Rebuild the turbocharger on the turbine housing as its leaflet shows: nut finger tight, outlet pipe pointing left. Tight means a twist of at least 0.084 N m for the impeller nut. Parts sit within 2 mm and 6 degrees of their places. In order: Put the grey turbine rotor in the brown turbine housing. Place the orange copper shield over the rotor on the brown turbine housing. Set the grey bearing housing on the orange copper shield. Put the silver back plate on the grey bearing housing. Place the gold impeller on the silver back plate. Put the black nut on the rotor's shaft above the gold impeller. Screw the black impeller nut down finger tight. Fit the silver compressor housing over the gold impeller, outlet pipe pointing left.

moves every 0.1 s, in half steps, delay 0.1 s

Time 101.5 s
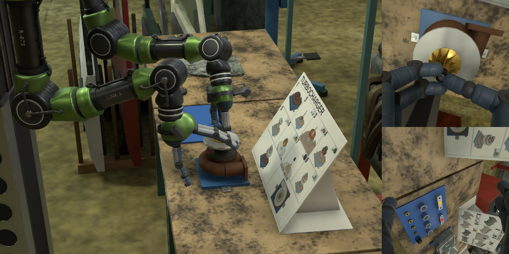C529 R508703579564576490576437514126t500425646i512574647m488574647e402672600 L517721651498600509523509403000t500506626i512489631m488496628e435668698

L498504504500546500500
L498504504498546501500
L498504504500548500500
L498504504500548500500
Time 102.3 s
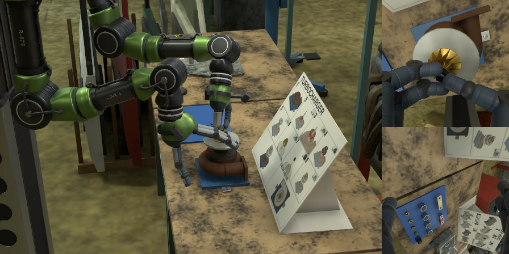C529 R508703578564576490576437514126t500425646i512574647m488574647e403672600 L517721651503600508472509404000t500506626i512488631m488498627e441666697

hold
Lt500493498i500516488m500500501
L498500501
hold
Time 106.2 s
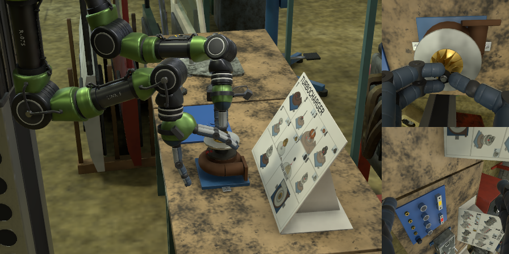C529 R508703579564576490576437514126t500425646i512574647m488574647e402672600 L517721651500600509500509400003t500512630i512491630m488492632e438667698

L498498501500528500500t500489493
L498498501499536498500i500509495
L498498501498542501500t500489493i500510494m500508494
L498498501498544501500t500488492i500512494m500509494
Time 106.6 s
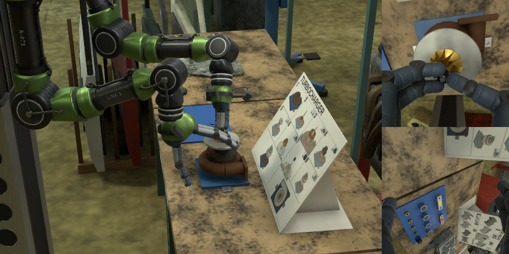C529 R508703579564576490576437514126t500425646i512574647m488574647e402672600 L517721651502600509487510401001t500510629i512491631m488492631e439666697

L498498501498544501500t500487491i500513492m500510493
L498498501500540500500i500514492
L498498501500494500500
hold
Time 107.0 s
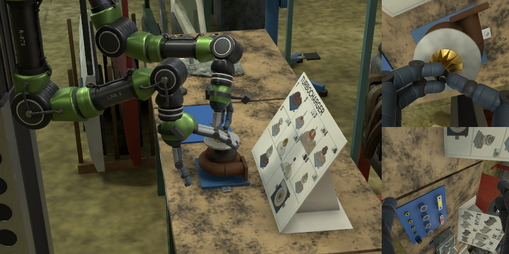C529 R508703579564576490576437514126t500425646i512574647m488574647e402672600 L517721651503600509465509407001t500510629i512490631m488493631e442665696

hold
hold
hold
L498496501t500490494i500510494m500507495
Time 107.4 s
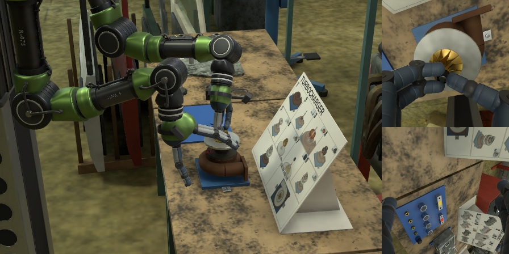C529 R508703579564576490576437514126t500425646i512574647m488574647e402672600 L517721651503600509472510404001t500509629i512491631m488492631e441666697

L498492501t500497498i500504498m500503498
L498482501t500501500i500499500m500499500
L498472501
L497466502t500501500i500498500m500498500
L497468502t500503500i500497500m500497500
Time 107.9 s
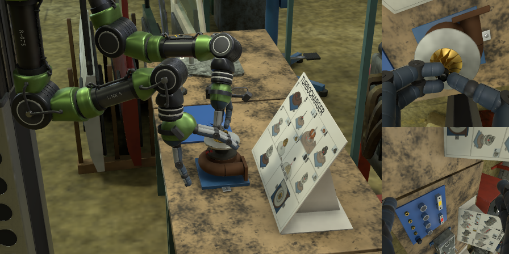C529 R508703579564576490576437514126t500425646i512574647m488574647e402672600 L517720651503600509472509404002t500511629i512490631m488492631e441666697

L497478502t500510501i500491500m500489500
L498486501t500510500i500490499m500488499
Lt500508500
hold
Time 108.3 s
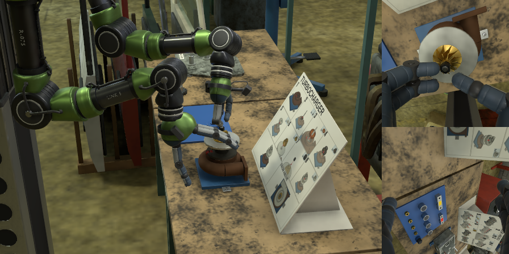C529 R508703579564576489576437514126t500425646i512574647m488574647e402672600 L517716651503600509472509404018t500518629i512483631m488483631e441666697

hold
hold
Lt500502503i500498502m500498503
Lt500514512i500487511m500487512
Lt500533517i500468517m500468517
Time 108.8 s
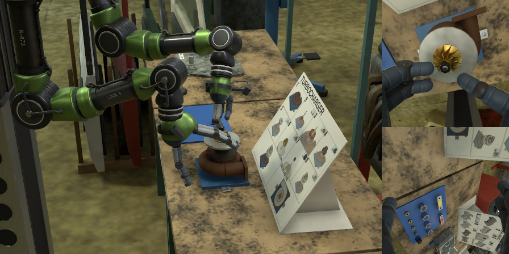C529 R508703579564576490576437514126t500425646i512574647m488574647e402672600 L517715651503600509472509404029t500523631i512478632m488477632e441666697

Lt500544513i500459514m500460514
Lt500537505i500465506m500466506
Li500480500m500481500
Lt500510498i500488498m500488498
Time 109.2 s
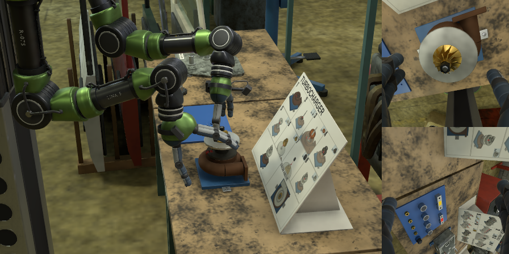C529 R508703579564576490576437514126t500425646i512574647m488574647e402672600 L517715651503600509472509404118t500569647i512434648m488434649e441666697

Lt500504499
hold
L499490505496500500500t500491500i500508499m500508499
L502476515490500503500t500488500i500511500m500512500
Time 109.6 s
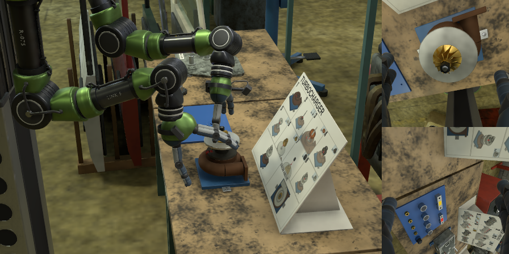C529 R508703579564576489576437514126t500425646i512574647m488574647e402672600 L517715651503600509472509404126t500575645i512427647m488427647e441666697

L503468533486506504500t500489500i500511500m500511500
L505468553486516504500t500489499i500511499m500510499
L505476573489528504500t500489500i500511500m500511500
L506486587495538503500t500489500i500511500m500511500
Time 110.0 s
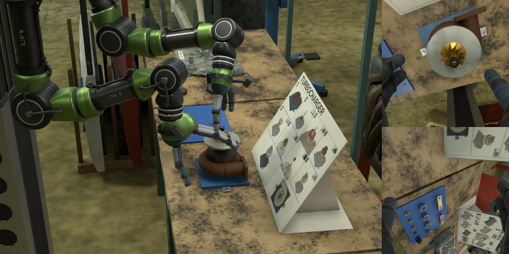C529 R508703579564576490576437514126t500425646i512574647m488574647e402672600 L518711656501600502468502405100t500559646i512443647m488442647e442666699

L507494593497540495500t500497500i500503500m500502500
L505500592495534484500t500486500i500511500m500510500
L502506591494528473500t500498500i500501500m500500499
L501512590497524467500t500486499i500511500m500511500
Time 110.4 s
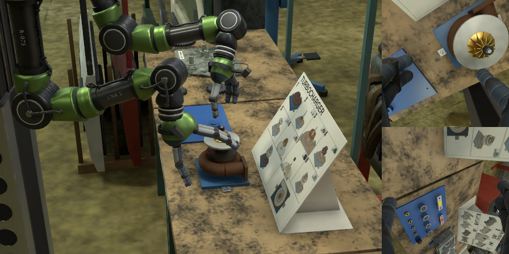C529 R508703579564576490576437514126t500425646i512574647m488574647e402672600 L519710671505600498449501414078t500547646i512452647m488452647e442666703

L502516587502526464500t500502500i500499500m500501500
L502520584507528464500i500499500
L503520577509528467500
L502518563512526472500m500498500
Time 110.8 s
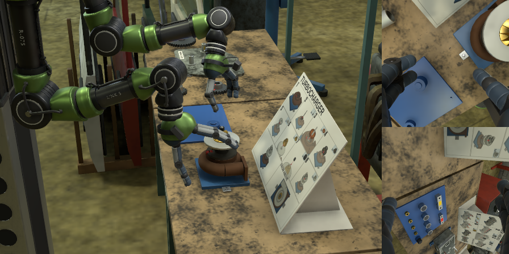C529 R508703579564576490576437514126t500425646i512574647m488574647e402672600 L520713685524597496439512422076t500547646i512454647m488454647e434669707

L502514552513524479500
L502512543513522483500
L502510540514524485500
L502510540514524485500
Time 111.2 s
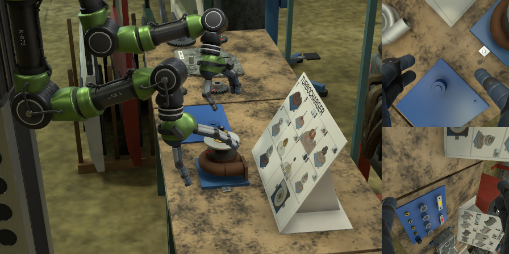C529 R508703579564576489576437514126t500425646i512574647m488574647e403672600 L521715693535594498431525432078t500548646i512453647m488453647e429670709

L501512541515526487500
L500512539515526487500
L500512539516528488500
L500512539517528490500
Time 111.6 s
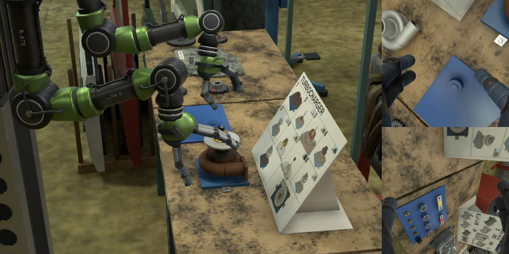C529 R508703579564576489576437514126t500425646i512574647m488574647e402672600 L522718700542591500424535445078t500548646i512453647m488453647e427670710

L500512539518530492500
L500514539519530493500
L502512540519530493500
L503512542519532496500
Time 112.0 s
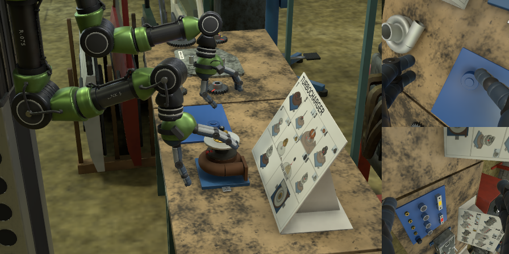C529 R508703579564576489576437514126t500425646i512574647m488574647e403672600 L523720706547588501418544462078t500548646i512453647m488453647e426671710

L503512542520532498500
L502512540521532500500
L502512540521532500500
L502510540520534502500
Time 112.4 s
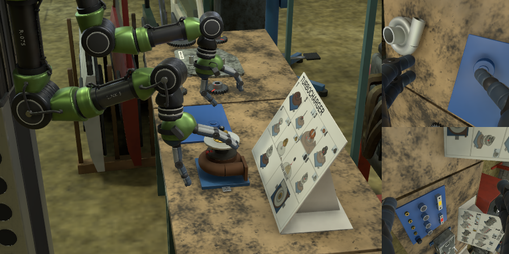C529 R508703579564576489576437514126t500425646i512574647m488574647e403672600 L523722713548588502414548482078t500548646i512453647m488453647e426671711

L502510540519534505500
L501508541517532506500
L501510541517532509500
L501510541515530510500
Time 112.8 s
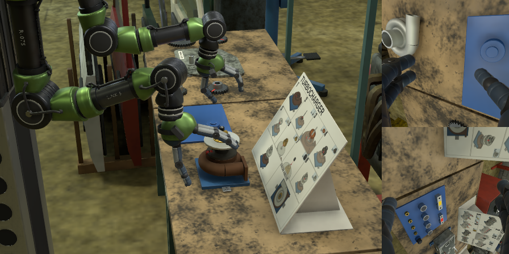C529 R508703579564576489576437514126t500425646i512574647m488574647e403672600 L524724720546589502411546503078t500548646i512453647m488453647e428670711

L502510540516530512500
L502512540514530513500
L503512542513530515500
L503512542512528516500
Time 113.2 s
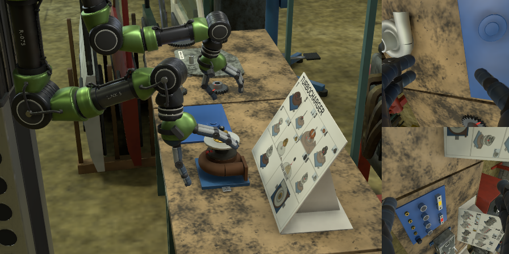C529 R508703579564576489576437514126t500425646i512574647m488574647e402672600 L525726726541591502411540522078t500548646i512453647m488453647e431669712

L503512542510526517500
L502510540510524517500
L502510540508522518500
L502510540508522521500
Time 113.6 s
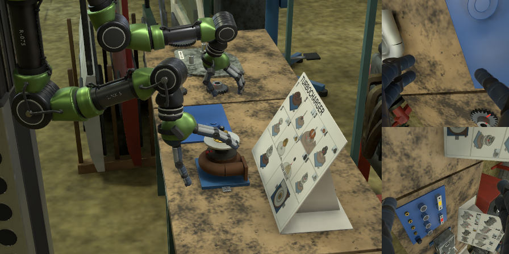C529 R508703579564576489576437514126t500425646i512574647m488574647e402672600 L525728733532595501412530537078t500548646i512453647m488453647e437668713

L503510542506520522500
L503510542505520525500
L505512545503518529500
L507514549501516534500
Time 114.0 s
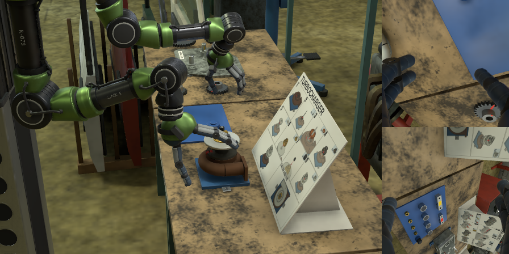C529 R508703579564576489576437514126t500425646i512574647m488574647e402672600 L526730740520598501414517548078t500548646i512453647m488453647e444665715

L506512547498514533500
L506508538500510528500
L501504525499506519500
hold
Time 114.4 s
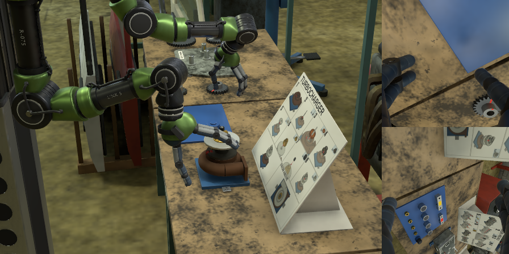C529 R508703579564576489576437514126t500425646i512574647m488574647e402672600 L527732747503600500416503554078t500548646i512453647m488453647e456659719

hold
L498498501
hold
hold
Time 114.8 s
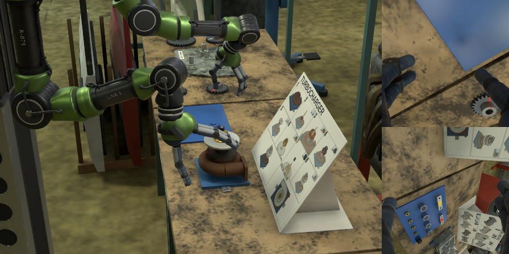C529 R508703579564576489576437514126t500425646i512574647m488574647e402672600 L527732748500600500416500555078t500548646i512453647m488453647e459657720

B501500499
B507502494
B517504486
B530507475
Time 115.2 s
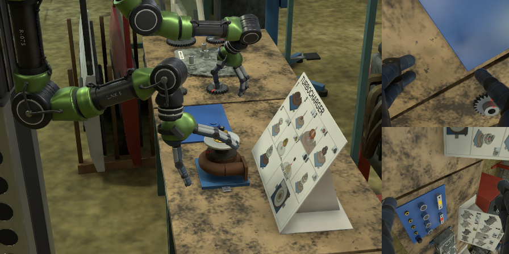C529 R508703578565576489576437513126t500425646i512574647m488574647e403672600 L529732747500600500417500556078t500548646i512453647m488453647e461657720

B540509467
B547510462
B550510460
B548510460
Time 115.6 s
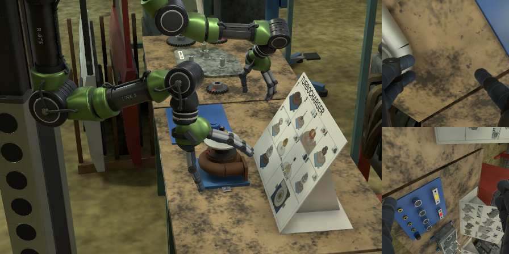C529 R518703570563576482577437505126t500425646i512574647m488574647e414672602 L555732736500600500423500564078t500548646i512453647m488453647e482657716

B542509465
B532507473
B520505482
hold
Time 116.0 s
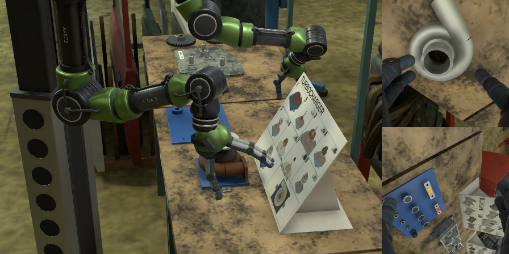C529 R527703561561576477578437498126t500425646i512574647m488574647e426672603 L579733722500600500429500570078t500548646i512453647m488453647e505658709

hold
hold
hold
hold
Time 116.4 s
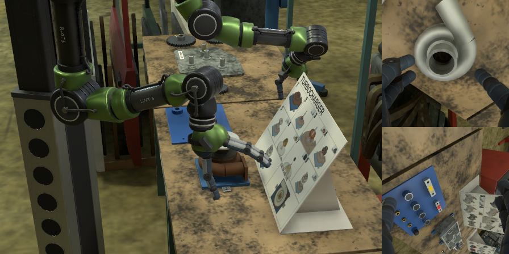C529 R524702560561576476577437498126t500425646i512574647m488574647e426672603 L579732722500600500429500571078t500548646i512453647m488453647e507658708

hold
hold
hold
hold
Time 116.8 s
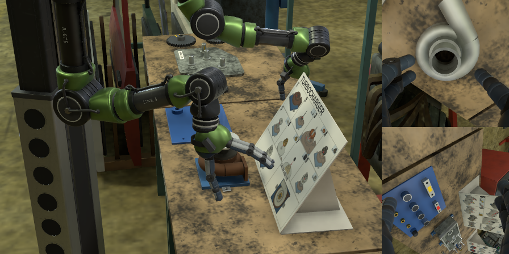C529 R526703560561576476578437498126t500425646i512574647m488574647e427672603 L580733721500600500430500571078t500548646i512453647m488453647e508657708

hold
hold
hold
hold
